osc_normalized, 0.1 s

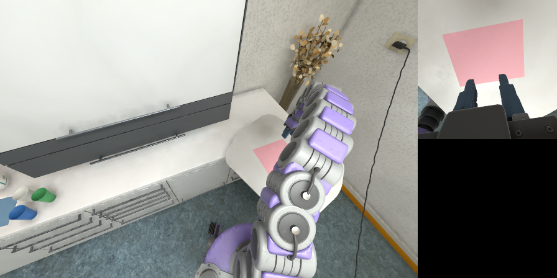R 662 -94 1017, 0 0 -100, 63 -77 0, 36. Base. Head 17 54. Camera 44 162 1697, 55 17 -82, 30 -96 0

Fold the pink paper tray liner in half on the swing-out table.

[0.000, 0.000, -0.046, 0.000, 0.000, 0.000, 0.23, 0.000, 0.000, 0.000, 0.000, 0.000]
